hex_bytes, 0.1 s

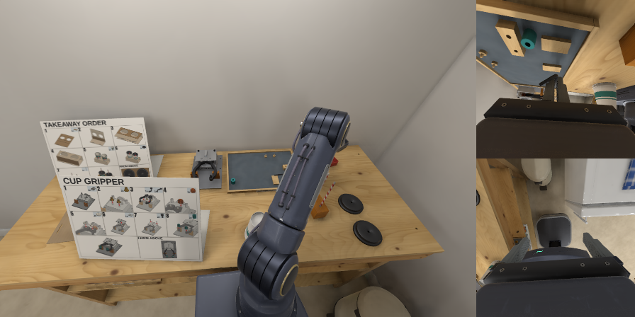R 404 431 -90, 0 100 0, 11 0 -99, 110. L 224 611 523, -66 74 -7, 13 2 -99, 4. Base. Head 84 45. Camera 685, 0 71 71, 100 0 0

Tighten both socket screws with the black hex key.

8008008008008008000008288107F58127E382FFF9800800800800800
